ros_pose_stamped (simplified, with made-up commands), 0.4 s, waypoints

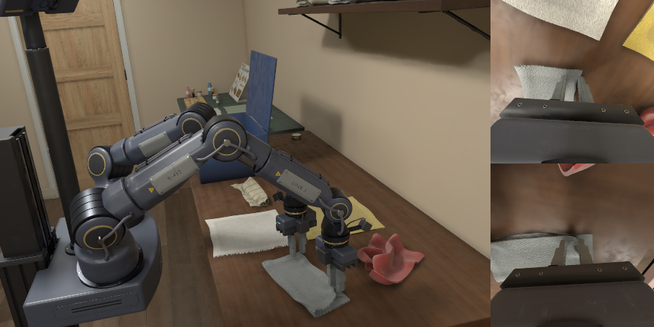R 611 -249 32, 1 0 -100, 24 -97 0, 22. L 571 -59 31, 0 0 -100, 97 24 0, 22. Base. Camera 231 -1137 711, 18 93 -33, 97 -21 -8
right_pose: {position: {x: 0.6106, y: -0.2493, z: 0.0316}, orientation: {x: 0.993, y: 0.119, z: 0.003, w: 0.001}}
right_gripper: {position: 0.0222}
left_pose: {position: {x: 0.5710, y: -0.0590, z: 0.0306}, orientation: {x: -0.618, y: -0.787, z: 0.001, w: 0.000}}
left_gripper: {position: 0.0223}
base: {forward: 0.0000, left: 0.0000, turn_left: 0.000}

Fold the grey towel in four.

right_pose: {position: {x: 0.6107, y: -0.2496, z: 0.0339}, orientation: {x: 0.993, y: 0.119, z: 0.003, w: 0.001}}
left_pose: {position: {x: 0.5716, y: -0.0587, z: 0.0334}, orientation: {x: -0.618, y: -0.787, z: 0.001, w: 0.001}}
left_gripper: {position: 0.0222}
base: {forward: 0.0000, left: -0.0002, turn_left: 0.000}
